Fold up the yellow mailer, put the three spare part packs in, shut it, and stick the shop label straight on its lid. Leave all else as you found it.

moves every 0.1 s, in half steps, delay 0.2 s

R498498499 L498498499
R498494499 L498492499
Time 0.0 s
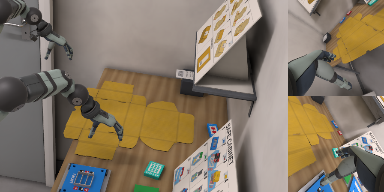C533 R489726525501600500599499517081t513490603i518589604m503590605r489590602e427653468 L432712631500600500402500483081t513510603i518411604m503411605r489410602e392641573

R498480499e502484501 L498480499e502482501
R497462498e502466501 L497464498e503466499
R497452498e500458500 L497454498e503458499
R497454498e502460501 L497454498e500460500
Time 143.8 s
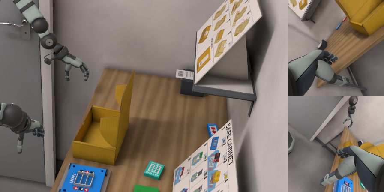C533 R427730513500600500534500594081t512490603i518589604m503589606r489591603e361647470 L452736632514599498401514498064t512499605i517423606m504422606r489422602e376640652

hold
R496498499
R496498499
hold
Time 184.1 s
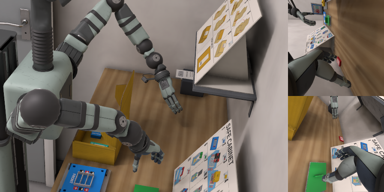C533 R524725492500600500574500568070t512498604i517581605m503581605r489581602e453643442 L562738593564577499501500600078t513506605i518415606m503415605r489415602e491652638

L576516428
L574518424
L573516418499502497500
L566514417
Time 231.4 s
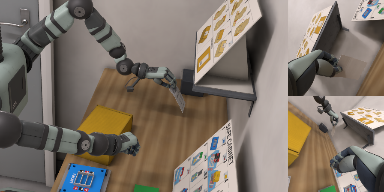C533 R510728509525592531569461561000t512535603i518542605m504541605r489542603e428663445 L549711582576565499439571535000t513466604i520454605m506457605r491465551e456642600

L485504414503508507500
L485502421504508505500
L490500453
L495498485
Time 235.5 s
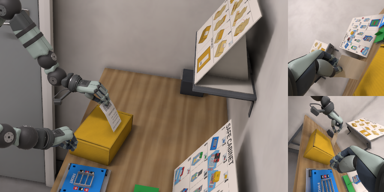C533 R465728513525592530570461560000t512535603i518542605m504541605r489542603e378663451 L487716558574567495440569541000t513466604i520454605m506457605r491465551e396643587

R552496537 L486514503499498497500
R543500529 L477516509498500496500
R539502528 L473518509
R536502529 L473520509499500497500
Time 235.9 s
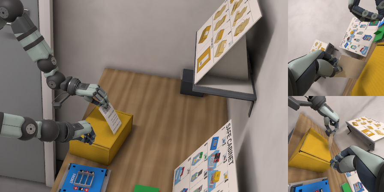C533 R477727520525592530570461560000t512535603i518542605m504541605r489542603e387667461 L484719559575566494441570540000t513466604i520454605m506457605r491465551e398645586

R535504530 L477524509499500497500
R533506534 L480526508498500496500
R532508535 L481526507498500496500
R529508536 L484528506501500496500
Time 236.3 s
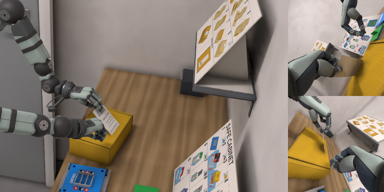C533 R485729527525592530570461560000t512535603i518542605m504541605r489542603e393671470 L479725560577564494443572539000t513466604i520454605m506457605r491465551e399647586

R524508537 L488528504501500496500
R519510536 L489528502498500496500
R511506524 L493516503
hold
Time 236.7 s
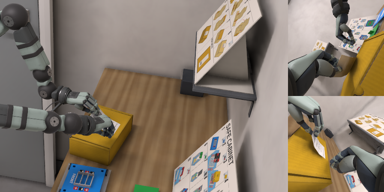C533 R490731535525592530570461560000t512535603i518542605m504541605r489542603e398677479 L477731561578562493445574539000t513466604i520454605m506457605r491465551e403652584

hold
hold
R498498499
hold
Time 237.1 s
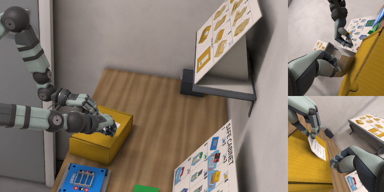C533 R490731535526592530570461560000t512535603i518542605m504541605r489542603e398677480 L477731561579562493445574539000t513466604i520454605m506457605r491465551e403652583

R501500513 Lt501492498i499505498m499503499r500501501
R507502536 Lt503482493i498509496m499508496r500501500
R512504551 Lt504473486i497514493m498513493r500500498
R513508556 Lm499514492
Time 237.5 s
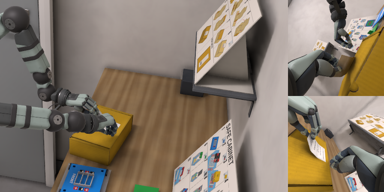C533 R492731539526592530570461560000t512535603i518542605m504541605r489542603e399679483 L477731561579562493445574539000t513465604i519455605m505456605r491466551e403652583

R513512554 Lm498514492
R511518553 Li498514493r500499498
R508520539500502500500
R501520517 Lr500499498
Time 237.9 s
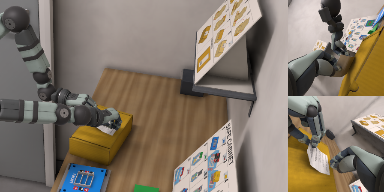C533 R495734551525592530570461560000t512535603i518542605m504541605r489542603e401686496 L477731561578562493445574539000t513463603i518455604m505457605r491465549e403652583

R497516501
R497516498
R491514499 L496500499t501487495i500508497m500507497
R484512502t501511496i499491497m500496498 L494502501t500499500i501500500m500501500r500500501
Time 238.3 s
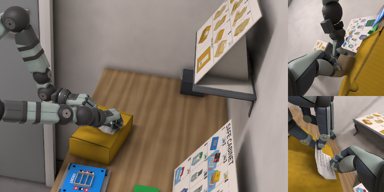C533 R496738553526592530570461559000t512537603i518543605m504541605r489542603e401690499 L477731561579561493445574539000t513463603i517455604m505458605r491464547e403652583

R480510506t503521489i499485493m500493495 L494504501t500501500i500499500m500499500
R476510508t504525486i498481491m501490495 L494502501
R474510507m501491495 L493502503t500500499i499499500m500499499
R475510505t507524487 L493502503t500501499i499498500m500499499
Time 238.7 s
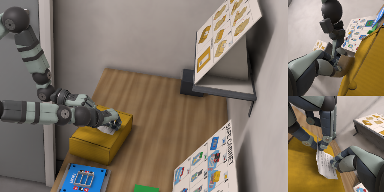C533 R494738554527592530570460559000t509540602i516541605m502542605r489542603e401687496 L477732561578562493445574539000t513465604i517454605m505456606r491464548e403653583

R474510507 L493502503t500505500i499494500m500495500
R476508508 L494502501t500511500i501489500m500487500r500502503
R477506506t506521488 L488502504t499513500m500489500r500502505
R480506506e499502487 L480502508t499512500i502494501m500493500r500502506
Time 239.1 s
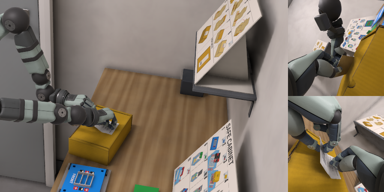C533 R489739556526592530570460559000t510542601i517538604m501542605r489542603e401683493 L475733562578562493445574539012t513472604i517446605m505449605r491465549e403653582

R481506504t505514492i500490495m503493497e499502490 L475502510t499509500i503499500
R482504502t503507497i500495498m502496499e500500493 L473502509i502502500r500500503
R483504503t502498500i502500500m501498500e499498497 L470498509
R481506507t502497501i504502501m500498500 L470494509499500497500t499499500
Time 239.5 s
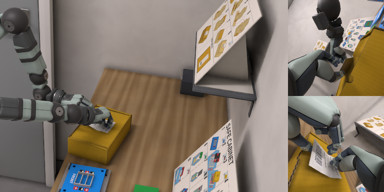C533 R486739557526592530571461559000t509541602i515539604m503543606r489542603e400681491 L471734563579562493445574539025t513481604i519444605m505444605r491466554e402653581

R478506507t501497500 L472492510498500496500t500496501
R480506506 L472490510499500494500t500495501
R480506506t500498500 L480476516501496503500t500503500i501493500m500493500
R478506505t500498500 L497452522502488518500t500508500i501489500m500489500e476434606
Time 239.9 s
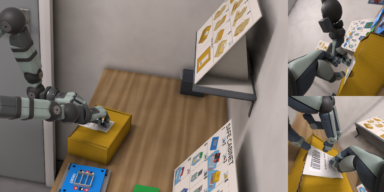C533 R483739558526592530570460559000t510539601i519540605m502543606r489542603e400679490 L464732566580560493447575538022t513479605i519445605m505444605r491466555e400651578

R477506506 L515436529505484529500t500512500i500486500m500487500e466428664
R476506511 L534434536505484532500t500510500m500490500e458448640
R476504511 L547444541507482533500e462468580
R478504505m501498499 L555452541507480533500e470480538
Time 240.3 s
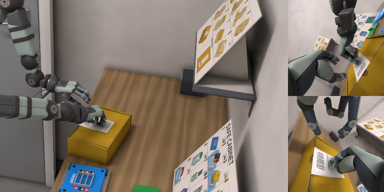C533 R479739559526592530570461559000t510538601i519540605m503543606r489542603e399677489 L468721573568573502431564534045t512489605i520432605m505432605r491466555e393638604

R479504503 L559458541506480535500
R478504505 L561464542506480535500
R481504504m500497499 L549472535504484527500
L522486517503492514500
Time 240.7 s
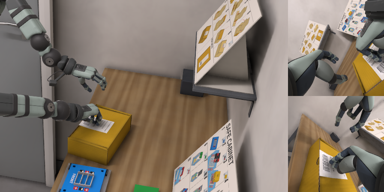C533 R475739561526592530571461559000t510538601i519540605m503543606r489542603e399675488 L482711584544589516411540523050t512492604i520430605m505429605r491466555e388635609

hold
L498498499
hold
hold
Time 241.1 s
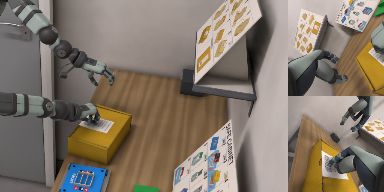C533 R474739561526592530571461559000t510538601i519540605m503543606r489542603e398674487 L483710585540590517409536521050t512492604i520430605m505429605r491466555e389635608

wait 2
L496498495
hold
L498498496
hold
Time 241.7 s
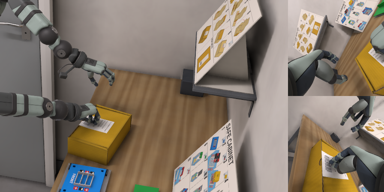C533 R474739561526592530571461559000t510538601i519540605m503543606r489542603e398674487 L483710585540590517409536521050t512492604i520430605m505429605r491466555e389635608

hold
R504504498
R510504495
R515504491
R518504490
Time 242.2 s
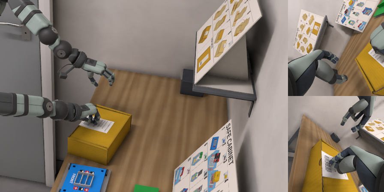C533 R475739561526592530570461559000t510538601i519540605m503542606r489542603e399675488 L483710584540590517409536521050t512492604i520430605m505429605r491466555e389636608

R518506490
R518506490
R518506490
R518508490
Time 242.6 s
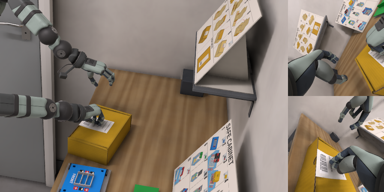C533 R479739560526592530570461559000t510538601i519540605m503542605r489542603e399677489 L483710584540590517409536521050t512492604i520430605m505429605r491466555e389636608

R518508490t500499500
R518508488
R518508488
R517510489
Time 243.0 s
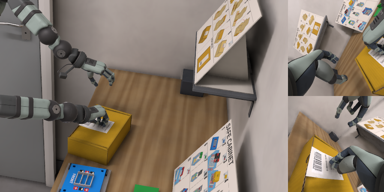C533 R484739558526592530570461559000t510537601i519540605m503541605r489542603e400680491 L483710584540590517409536521050t512492604i520430605m505429605r491466555e389636608

R509510494t501499500m500500501
Rm500501500
R501510496
hold
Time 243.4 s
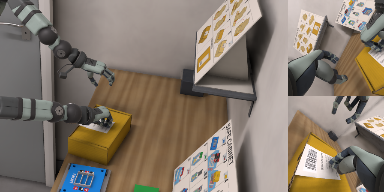C533 R486739557526592530570460559000t511536601i519540605m503540605r489542603e400681492 L483710584540590517409536521050t512492604i520430605m505429605r491466555e389636608

R498506496
R486490500
R471474505
R456468512m500499500
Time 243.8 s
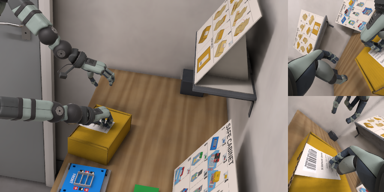C533 R486739557526592530571461559000t511537601i519540605m503542604r489542603e400680492 L483710584540590517409536521050t512492604i520430605m505429605r491466555e389636608

R447476515m500499500
R444490516 L496498499
R449498516e493484486
R467500510
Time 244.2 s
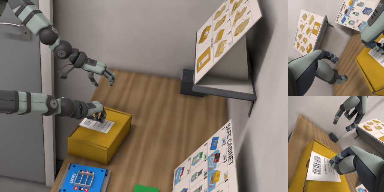C533 R477734560526592530571461559000t511536601i519540605m503542605r489542603e398671488 L483710584540590517409536521050t512492604i520430605m505429605r491466555e389635608

hold
Rm500499499
hold
Rt501500500m501498499
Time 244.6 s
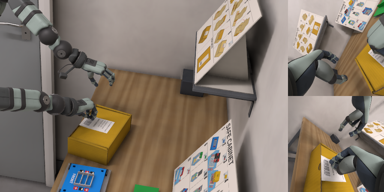C533 R472734562525592530571461559000t511537601i519540605m504542605r489542603e397670486 L483710584540590517409536521050t512492604i520430605m505429605r491466555e389636608

hold
hold
R499500497
hold
Ri499499500
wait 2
R496498499 L473526497492506509500
R496500499 L451556494485514519500
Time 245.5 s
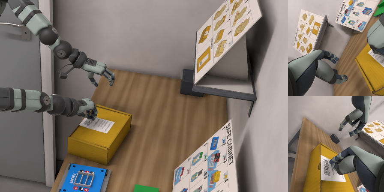C533 R472734562525592530571461559000t511536601i519540605m504541605r489542603e397670486 L483710584540590517409536521050t512492604i520430605m505429605r491466555e389636608

R494502501 L447570494483516522500
L452572493485516523500
R496502499 L458574487485516523500
R496502499i501500500 L466570483484516521500
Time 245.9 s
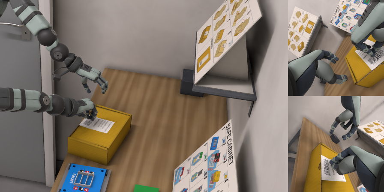C533 R471735562526592530571461559000t511536601i519540605m504541605r489542603e397670486 L474723583529596504407527527050t512492604i520430605m505429605r491466555e390639617

R496510499 L479552489490510512500
R496516499 L491532496
R497520498i500501500 L496522499
R497518498 L496520499
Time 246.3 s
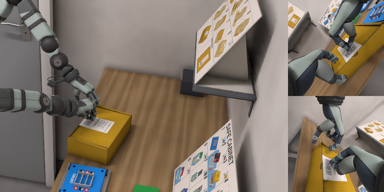C533 R471737562525592530571461559000t511536601i519539605m504541605r489542603e397671487 L468737580517598494407518533050t512492604i520430605m505429605r491466555e395645622

R497510501 L492512502
Rt501505499i499498499m500498499 L486504503
Rt503516494i499492497m500495498 L485500505
Rt505525487i498486493m500492495 L488500504
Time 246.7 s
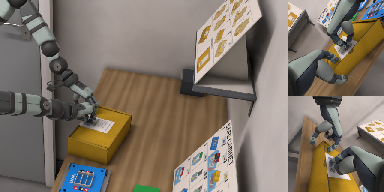C533 R471739562526592530571461559000t511536601i519539604m504541605r489542603e398673487 L467740581517598494407518533050t512492604i520430605m505429605r491466555e396646622

Rt505525487 L492498502
Ri497491495
Rt505517491i499489494m502493497
Ri500488494 Lm500501500
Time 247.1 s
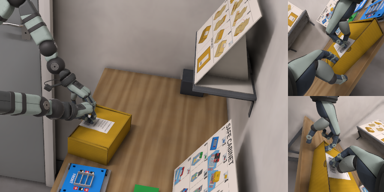C533 R471739562526592530571461559000t510545599i517536603m502540604r489542603e398673487 L465740581517598494407518533050t512492604i520430605m505429605r491466555e395646623

R499504497t506517491i500489494
R503506495 L498500499
R509506494t505513493i500491494
R512506493t503506498i501496497m502495498
R512506493t502498503i502501499m502498499 L498502499
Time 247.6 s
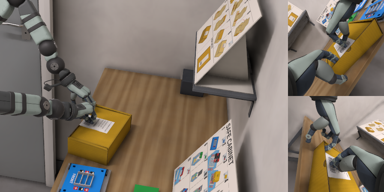C533 R472739562526592530570461559000t510546599i517535603m502541605r489542603e398673487 L465740581517598494407518533050t512492604i520430605m505429605r491466555e395646623

R513506492t501492505i502505501m502500500
R513506492t499492504 L497502501
R513506492
R510508492t498493502i500501501
